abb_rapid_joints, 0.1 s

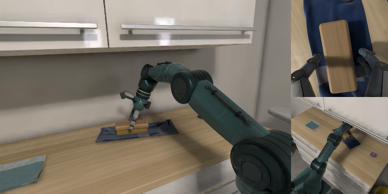R joints -25 21 53 40 22 76 23, 663 172 40, 16 38 -91, 92 -39 0, 74, tips 0 -45 122, 10 44 123, -10 44 123. Torso joints 602. Camera 34 369 317, 89 -38 -24, -40 -91 -5
MoveAbsJ [-24.6,21.1,53.1,40.3,22.2,76.1,23.1], vmax, fine, tool0;
g_MoveTo 74.5;
Set_thumb [0.0,-45.0,122.0];
Set_index [9.7,44.0,123.3];
Set_middle [-9.7,43.6,123.3];
Set_torso [601.7];

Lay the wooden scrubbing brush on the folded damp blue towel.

MoveAbsJ [-24.5,21.0,52.9,40.1,22.2,76.5,23.2], vmax, fine, tool0;
g_MoveTo 77.1;
Set_thumb [0.0,-47.7,121.9];
Set_index [9.7,47.2,123.3];
Set_middle [-9.7,46.8,123.3];
